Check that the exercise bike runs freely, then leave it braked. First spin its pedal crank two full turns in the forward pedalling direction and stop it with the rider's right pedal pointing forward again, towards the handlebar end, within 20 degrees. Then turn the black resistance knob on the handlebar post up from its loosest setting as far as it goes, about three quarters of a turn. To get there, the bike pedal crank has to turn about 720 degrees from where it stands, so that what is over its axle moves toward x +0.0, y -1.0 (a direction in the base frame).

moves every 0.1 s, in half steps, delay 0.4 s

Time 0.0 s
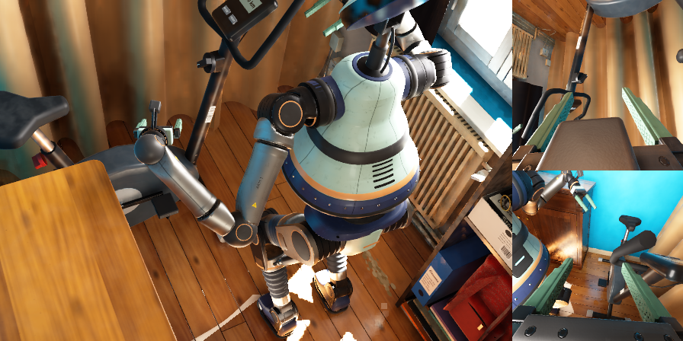C551 R569745587423542452445495583080e659775602 L467772507501553585400507496080e521781432

hold
R500502500 L500502500
R500508500e500508500 L500508500e500508500
R500518500e500518500 L500518500e500518500
R500528500e499528502 L500528500e500528500
R500534500e499536502 L500534500e498536499
R500542500e500542500 L500542500e500542500
R500548500e502546497 L500548500e502546501
R500554500e504548495 L500552500e506546502
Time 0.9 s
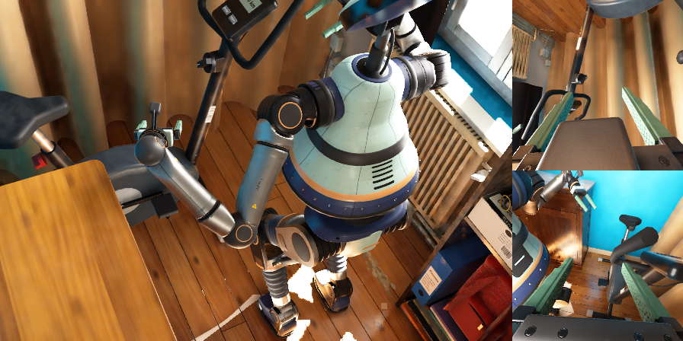C551 R569747587423542452445495583080e659777602 L467774507501553585400507496080e521783432

R500548500e502546497 L500548500e503544500
R500544500e500544500 L500544500e500542500
R500542500e500542500 L500544500e500542500
R500540500e499540502 L500540500e500540500
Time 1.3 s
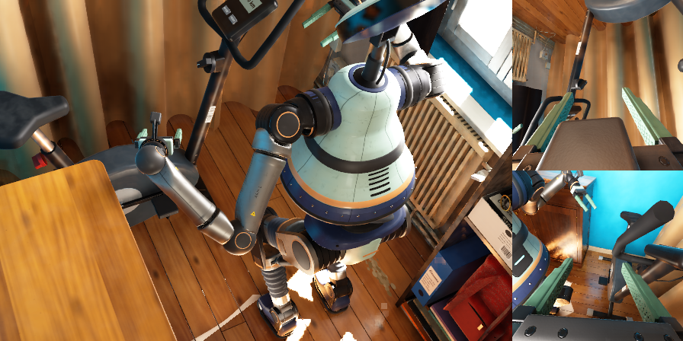C551 R569756587423542452445495583080e659785602 L467783507501553585400507496080e521792432

R500540500e500540500 L500540500e500540500
R500540500e500540500 L500540500e500540500
R500538500e499538502 L500538500e499540502
R500540500e500540500 L500540500e500540500
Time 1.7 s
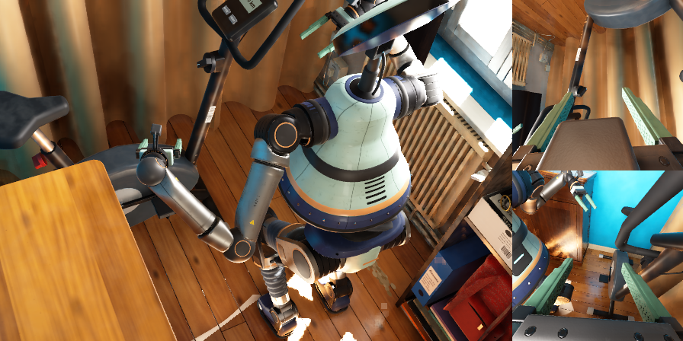C551 R569767587423542452445495583080e660797602 L467795507501553585400507496080e522803433

R500540500e500540500 L500540500e500540500
R500540500e500540500 L500540500e500540500
R500538500e499538502 L500538500e498540499
R500542500e500542500 L500542500e500542500
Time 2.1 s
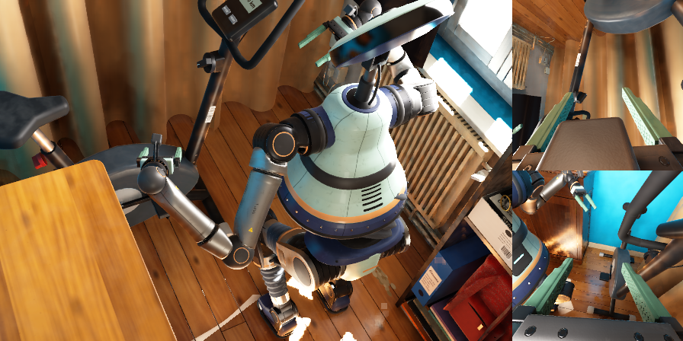C551 R569776587423542452445495583080e660806602 L467803507501553585400507496080e522812433

R500542500e500542500 L500542500e500542500
R500540500e500540500 L500540500e500540500
R500540500e500540500 L500540500e500540500
R500540500e500540500 L500540500e500540500
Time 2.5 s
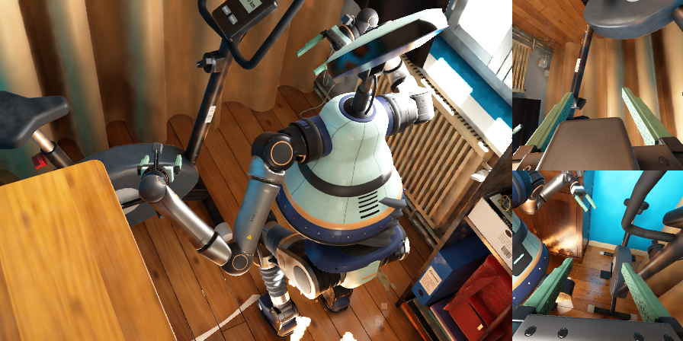C551 R569784587423542452445495583080e660815602 L467812507501553585400507496080e522821433

R500542500e500542500 L500542500e500542500
R500540500e499540502 L500540500e498540499
R500542500e500542500 L500542500e500542500
R500542500e500540500 L500542500e500542500
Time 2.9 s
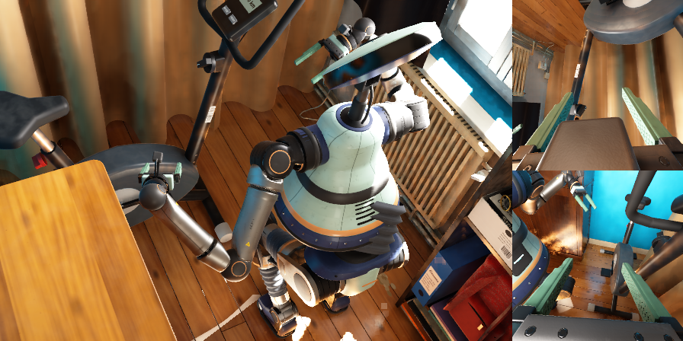C551 R569793587423542452445495583080e660824602 L467821507501553585400507496080e522830433

R500540500e500540500 L500540500e500540500
R500538500e499540502 L500538500e498540499
R500538500e498540503 L500538500e497540500
R500532500e496536505 L500532500e496538499
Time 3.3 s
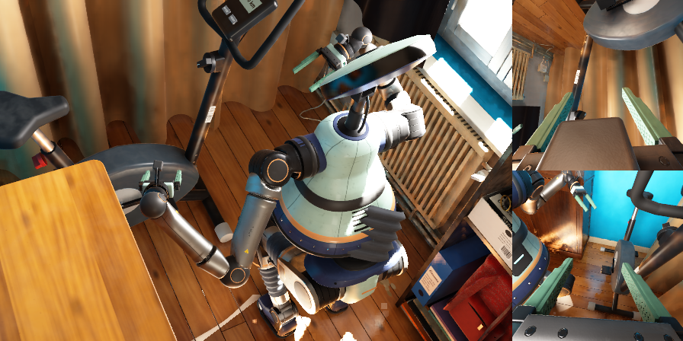C551 R569801587423542452445495583080e660831602 L467829507501553585400507496080e522837433

R500524500e496528505 L500524500e496530499
R500514500e498516503 L500514500e498518499
L500506500
hold
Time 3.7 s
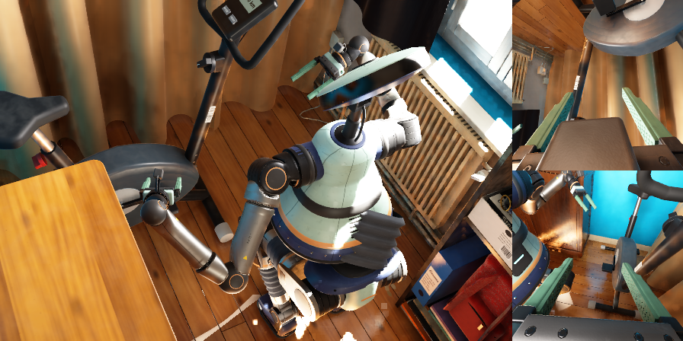C551 R569810587423542452445495584080e659839602 L467837507501553585400507496080e521845433

L500502500
hold
R500502500
L500502503498500499460
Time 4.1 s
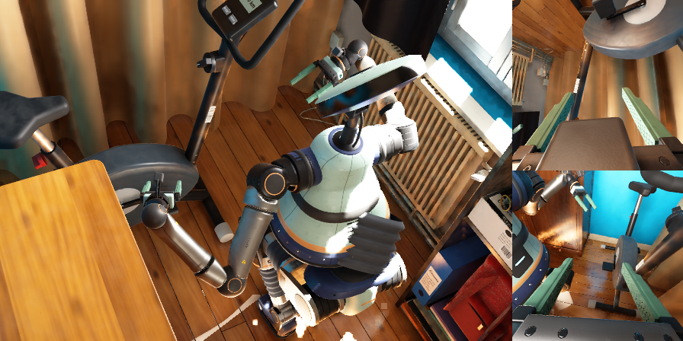C551 R569813587423542452445495583080e659843603 L467841507501554584400507496080e521850432

L496510518491502495460
L491522534481504488460
L487532553472506481460
L484538566470508474460
L485542572470506467460
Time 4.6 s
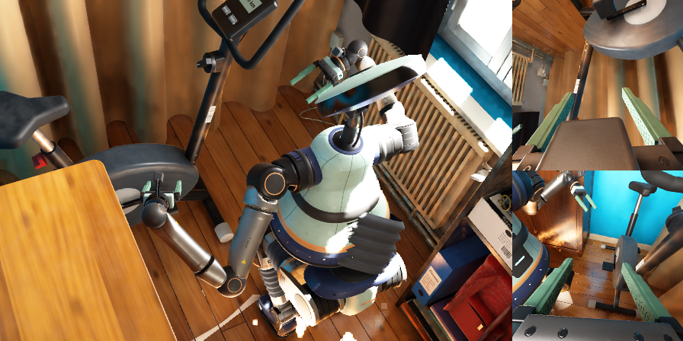C551 R569813587423542452445495583080e659843602 L467842508502556583400509496070e519848432

L486546573473500464460
L488548574478492457466
L489550570483484454500
L491554567488472450500
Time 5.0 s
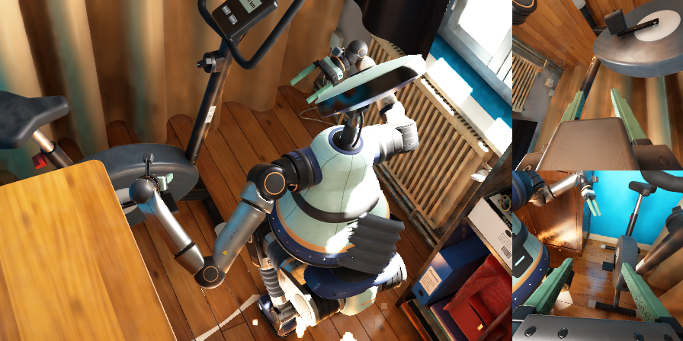C551 R569813587423542452445495583080e659843603 L464849522519570569404528498034e500837435

L491556564492460445500e463464532
L490560558493448441500
L491564554491436437500
L492566549490428434500
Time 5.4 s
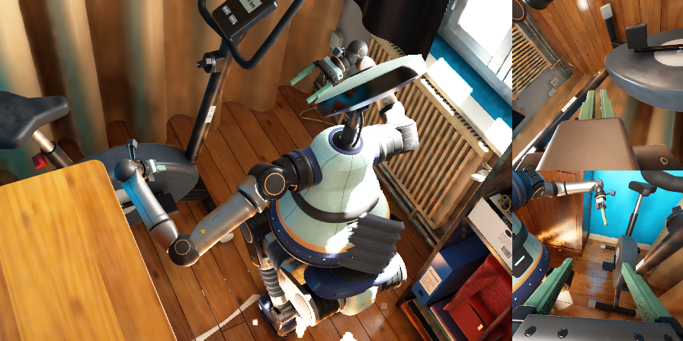C551 R569813587423542452445495584080e659843602 L462859535535570562417553486003e488828443

L492570542489422433500
L492572537487418429500
L493574532485416425500
L492574527485418425500
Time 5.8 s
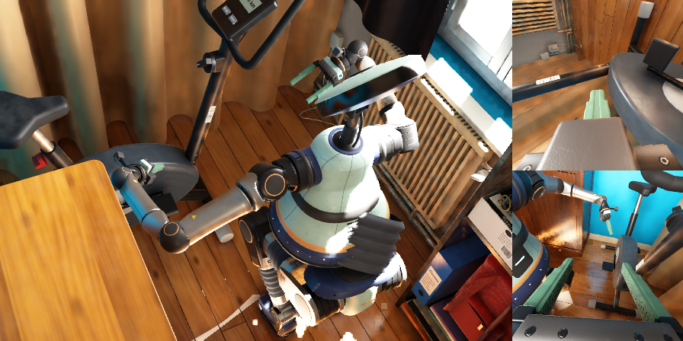C551 R569813587423542452445495584080e659843603 L460872548537558572460580456000e481822449

L494572521487420429500
L495572516487422432500
L493570512489426436500
L493566509491434447500
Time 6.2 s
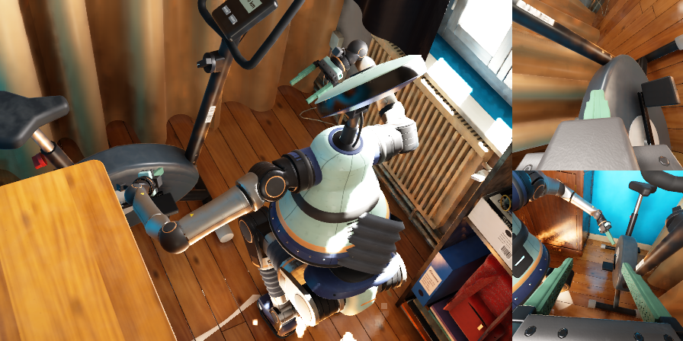C551 R569813587423542452445495583080e659843603 L458890556517551584544573447000e481826451

L492562507490438454500
L488556506491442465500
L485552503488444476500
L485548503485450486500
